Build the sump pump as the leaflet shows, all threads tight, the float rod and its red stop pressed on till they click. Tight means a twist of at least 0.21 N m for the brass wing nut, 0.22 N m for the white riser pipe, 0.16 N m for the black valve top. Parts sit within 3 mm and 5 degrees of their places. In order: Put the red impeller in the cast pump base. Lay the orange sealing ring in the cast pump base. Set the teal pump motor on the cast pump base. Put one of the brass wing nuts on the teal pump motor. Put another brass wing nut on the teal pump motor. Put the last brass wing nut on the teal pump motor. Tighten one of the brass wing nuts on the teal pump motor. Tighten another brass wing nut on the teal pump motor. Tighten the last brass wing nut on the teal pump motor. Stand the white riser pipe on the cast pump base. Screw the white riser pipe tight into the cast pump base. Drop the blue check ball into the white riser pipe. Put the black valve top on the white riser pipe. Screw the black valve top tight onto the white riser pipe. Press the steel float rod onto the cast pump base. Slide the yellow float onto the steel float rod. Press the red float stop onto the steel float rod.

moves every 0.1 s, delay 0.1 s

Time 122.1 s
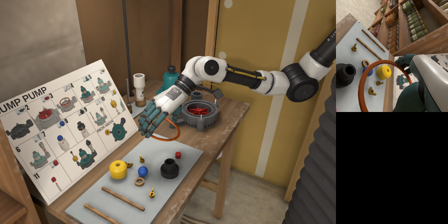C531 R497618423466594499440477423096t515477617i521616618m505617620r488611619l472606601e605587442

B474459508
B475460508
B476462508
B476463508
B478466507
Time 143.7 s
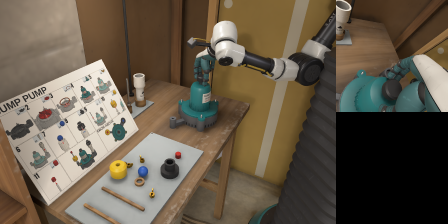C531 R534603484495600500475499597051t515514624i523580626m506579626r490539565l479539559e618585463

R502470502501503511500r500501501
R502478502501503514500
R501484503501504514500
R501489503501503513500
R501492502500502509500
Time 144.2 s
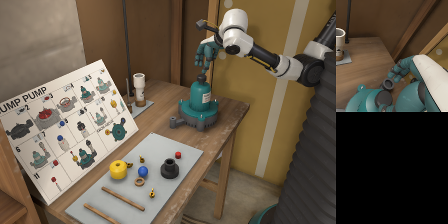C531 R533592486475597502481493598051t515514624i523580626m506579626r490540566l479539560e620586462

R501495500500501505500
hold
hold
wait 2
R501499499
R501500499
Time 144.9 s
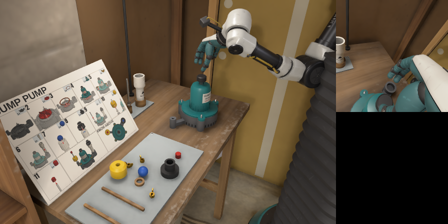C531 R533590486469595502483492598051t515514624i523580626m506579626r490540566l479539560e622587462

hold
hold
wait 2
Rt500497501i499503501m500495498
Rt500489501i497512501m499479487
Rt500481500i494520499m499467468
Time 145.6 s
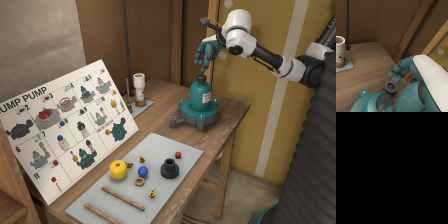C531 R533591486469595502483492598052t515512625i523583627m506575624r490540566l479539560e622587462

Rt501479498i494520497m500474459
Rt500485498i495513497m501487469
Rm501497483
Rm501500492
Rm500500496
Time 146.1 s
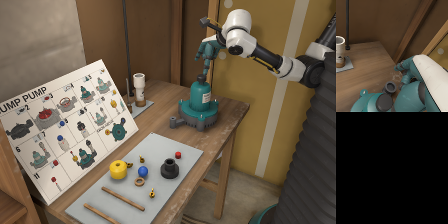C531 R533591486469595502483492598071t515488623i515605624m506543577r490540566l479539560e622587462

hold
B503503500
B509508500
B516514500
R498499496 B523521500
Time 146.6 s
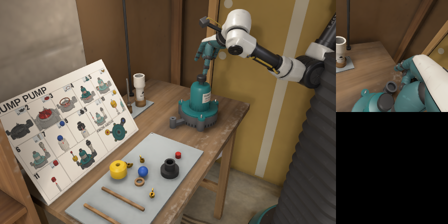C531 R532590485469595502483492598071t515488623i515605624m506543574r490540566l479539560e621587460

B529526500
B535531500
B541536500
B544539499
B546541499
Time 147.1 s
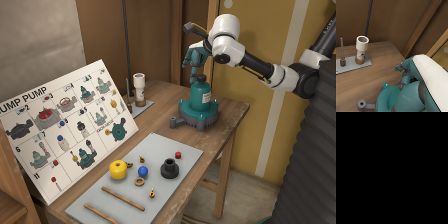C531 R518591465469595502483492598071t515488623i515605624m506543574r490540566l479539560e608587442

B549544500
B550545500
B551545500
B550545500
B548543500
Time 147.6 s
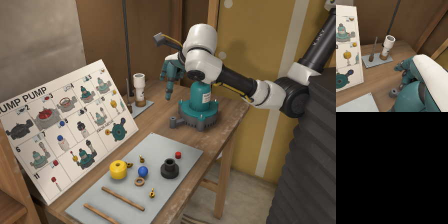C531 R497591437469595502483492598071t515488623i515605624m506543574r490540566l479539560e588587416

B546541499
B542537499
B537533500
B532529500
B528525500
